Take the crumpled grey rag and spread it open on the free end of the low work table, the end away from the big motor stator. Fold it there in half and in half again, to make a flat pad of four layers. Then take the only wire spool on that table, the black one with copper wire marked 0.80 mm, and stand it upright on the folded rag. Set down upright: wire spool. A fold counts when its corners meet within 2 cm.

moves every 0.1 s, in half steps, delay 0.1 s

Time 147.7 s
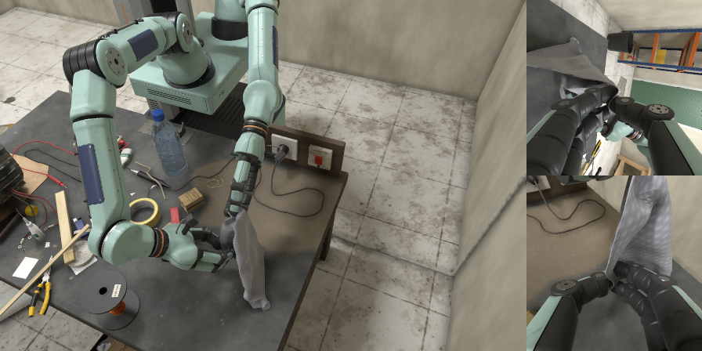C548 R463707367565570528546493412000t500494676i515506678m485503678e406609420 L472677377475543413503411455000t500500674i515494678m485493679e488618522

R496482461472480524500 L507496497494496511500
R497474457472478524500 L509492497494496513500
R497470455470478524500 L509492495494496513500
R499466453470478526500 L511494494494494513500
R504460452470478526500 L511490494494494513500
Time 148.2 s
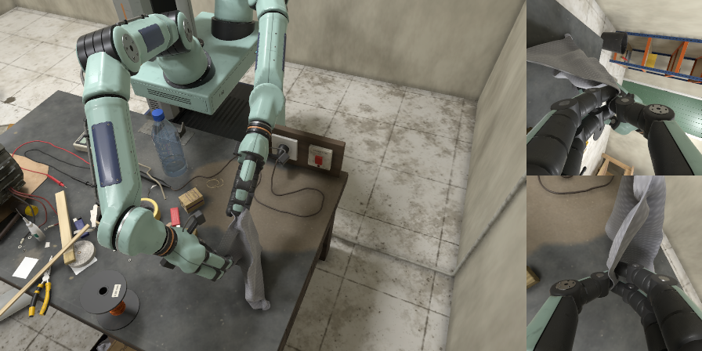C548 R461701355543588518565483426000t500495675i515506678m485504677e415602422 L474675376474536410515410460000t500500674i515494678m485492680e496623523

R507456455472478526500 L513490492494496513500
R511450455472480524500 L514492490494496513500
R519440456472480524500 L511490492494496513500
R522442465474478526500 L516486490494494513500
R525444470472478526500 L516488490494494513500
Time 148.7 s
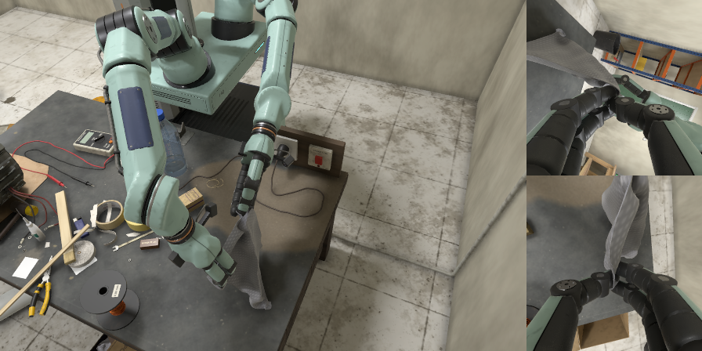C548 R464687342520598498583482447000t500496675i515505678m485504677e427595426 L478672373475528408528411465000t500500674i515493679m485492680e501629523

R528438474472480524500 L516486490494496513500
R528444476472480524500t500526484 L518486489494496513500
R529446480472480524500 L516488488494494513500
R529454484476482523500 L516488488494494511500
R526460488478484521500 L516488490494496509500
